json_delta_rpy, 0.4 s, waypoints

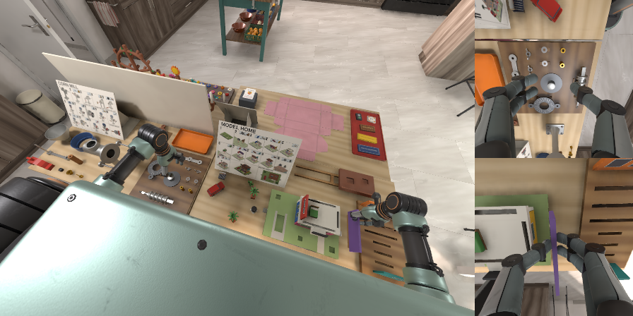R 405 -431 134, 1 0 -100, 3 -100 0, 2, tips 0 -10 145, 12 10 146, -12 10 146. L 371 394 203, -1 0 -100, -100 4 1, 50, tips 0 34 145, 12 -33 147, -12 -33 147. Base. Camera 120 18 888, 49 15 -86, 30 -96 0

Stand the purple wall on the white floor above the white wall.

{"right": {"position": {"x": 19.9, "y": 66.4, "z": 47.5}, "rotation": {"roll": -0.8, "pitch": -1.1, "yaw": 32.7}, "grip": 0.00, "thumb": {"thumb_x": 0.0, "thumb_y": 17.7, "thumb_z": -9.1}, "index": {"index_x": 0.0, "index_y": -14.3, "index_z": -6.3}, "middle": {"middle_x": 0.0, "middle_y": -13.9, "middle_z": -6.6}}, "left": {"position": {"x": -2.9, "y": 1.3, "z": 0.2}, "rotation": {"roll": 0.0, "pitch": -0.2, "yaw": 0.0}, "thumb": {"thumb_x": 0.0, "thumb_y": 0.9, "thumb_z": 0.0}, "index": {"index_x": 0.0, "index_y": -0.1, "index_z": 0.0}, "middle": {"middle_x": 0.0, "middle_y": -0.1, "middle_z": -0.1}}}
